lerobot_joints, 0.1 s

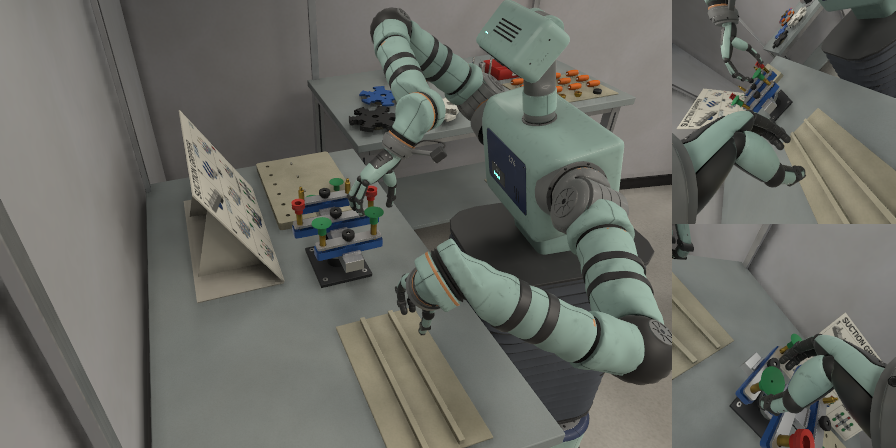R joints 139 35 -93 107 111 -82 117, 443 86 179, 0 0 -100, 98 20 0, 50, tips 12 8 105, 18 70 105, 3 70 105. L joints 39 82 -1 99 157 -115 -14, 442 356 139, 1 0 -100, -13 99 0, 36, tips 13 -15 104, 18 -64 105, 3 -63 105. Torso joints 180. Base. Camera 656 911 750, -13 -80 -58, -98 18 -3
{"right_j1.pos": 139.1, "right_j2.pos": 34.8, "right_j3.pos": -92.9, "right_j4.pos": 106.8, "right_j5.pos": 110.5, "right_j6.pos": -81.8, "right_j7.pos": 117.1, "right_grip.pos": 62, "right_thumb_x.pos": 12.4, "right_thumb_y.pos": 8.1, "right_thumb_z.pos": 104.6, "right_index_x.pos": 17.8, "right_index_y.pos": 70.2, "right_index_z.pos": 105.2, "right_middle_x.pos": 3.4, "right_middle_y.pos": 70.4, "right_middle_z.pos": 105.2, "left_j1.pos": 38.9, "left_j2.pos": 81.9, "left_j3.pos": -0.8, "left_j4.pos": 99.3, "left_j5.pos": 157.3, "left_j6.pos": -114.9, "left_j7.pos": -14.2, "left_grip.pos": 44, "left_thumb_x.pos": 12.7, "left_thumb_y.pos": -15.0, "left_thumb_z.pos": 104.3, "left_index_x.pos": 17.9, "left_index_y.pos": -63.5, "left_index_z.pos": 105.1, "left_middle_x.pos": 3.1, "left_middle_y.pos": -63.2, "left_middle_z.pos": 105.0, "t1.pos": 179.5, "forward.pos": 0.0, "left.pos": 0.0, "turn_left.pos": 0.0}

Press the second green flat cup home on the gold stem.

{"right_j1.pos": 138.9, "right_j2.pos": 34.8, "right_j3.pos": -93.1, "right_j4.pos": 107.1, "right_j5.pos": 110.1, "right_j6.pos": -81.7, "right_j7.pos": 117.4, "right_grip.pos": 62, "right_thumb_x.pos": 12.5, "right_thumb_y.pos": 7.8, "right_thumb_z.pos": 104.6, "right_index_x.pos": 17.7, "right_index_y.pos": 70.4, "right_index_z.pos": 105.2, "right_middle_x.pos": 3.5, "right_middle_y.pos": 70.6, "right_middle_z.pos": 105.2, "left_j1.pos": 38.9, "left_j2.pos": 81.9, "left_j3.pos": -0.8, "left_j4.pos": 99.3, "left_j5.pos": 157.2, "left_j6.pos": -114.9, "left_j7.pos": -14.2, "left_grip.pos": 45, "left_thumb_x.pos": 12.9, "left_thumb_y.pos": -14.8, "left_thumb_z.pos": 104.3, "left_index_x.pos": 17.9, "left_index_y.pos": -63.6, "left_index_z.pos": 105.1, "left_middle_x.pos": 3.1, "left_middle_y.pos": -63.2, "left_middle_z.pos": 104.9, "t1.pos": 179.5, "forward.pos": 0.0, "left.pos": 0.0, "turn_left.pos": 0.0}
